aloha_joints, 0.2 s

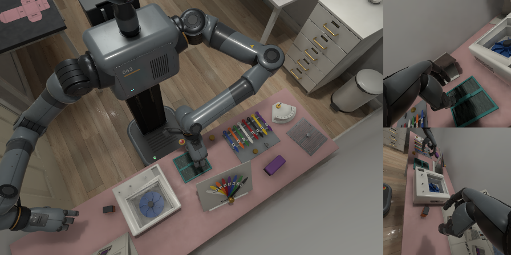R joints -14 52 40 114 91 -98 -46, 390 -485 223, 0 0 -100, 64 76 0, 23, tips 17 19 124, 26 73 125, 6 44 75, -13 40 67. L joints 77 50 -83 123 -137 78 -87, 434 12 137, 0 0 -100, -100 5 0, 39, tips 17 -19 123, 26 -75 124, 6 -74 125, -13 -40 67. Torso joints 696. Base. Camera 612 -144 1043, -31 23 -92, 54 84 3
[1.336, 0.876, -1.444, 2.145, -2.389, 1.365, -1.511, 0.41, 0.017, -0.019, 0.123, 0.026, -0.075, 0.124, 0.006, -0.074, 0.125, -0.013, -0.040, 0.067, -0.244, 0.901, 0.691, 1.991, 1.586, -1.707, -0.798, 0.23, 0.017, 0.019, 0.124, 0.026, 0.073, 0.125, 0.006, 0.044, 0.075, -0.013, 0.040, 0.067, 0.696, 0.000, 0.000, 0.000]

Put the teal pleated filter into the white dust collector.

[1.314, 0.859, -1.468, 2.134, -2.431, 1.353, -1.492, 0.41, 0.017, -0.019, 0.123, 0.026, -0.075, 0.124, 0.006, -0.075, 0.125, -0.013, -0.040, 0.067, -0.244, 0.900, 0.691, 1.991, 1.586, -1.708, -0.799, 0.24, 0.016, 0.020, 0.124, 0.026, 0.073, 0.125, 0.006, 0.044, 0.075, -0.013, 0.040, 0.067, 0.696, 0.000, 0.000, 0.000]
